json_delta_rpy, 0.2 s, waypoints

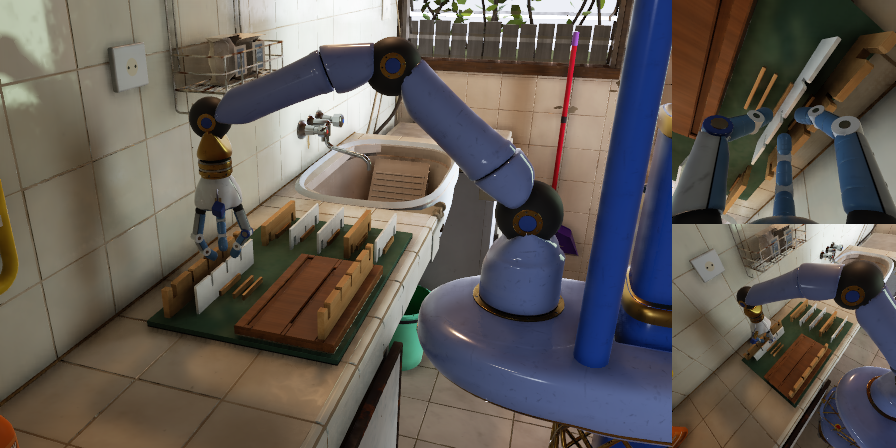R 600 105 98, -1 -1 -100, 100 0 -1, 29, tips 0 -22 146, 19 11 147, -19 12 146. Base. Camera 46 1035 592, 31 -87 -38, -94 -33 0

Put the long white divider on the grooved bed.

{"arm": {"position": {"x": 7.5, "y": 0.5, "z": -6.3}, "rotation": {"roll": 0.0, "pitch": -0.8, "yaw": -0.1}, "thumb": {"thumb_x": 0.0, "thumb_y": -0.2, "thumb_z": 0.8}, "index": {"index_x": 0.2, "index_y": 0.5, "index_z": 0.3}, "middle": {"middle_x": 0.3, "middle_y": 0.2, "middle_z": 0.0}}, "base": {"forward": 0.1, "left": 0.0, "turn_left": 0.0}}
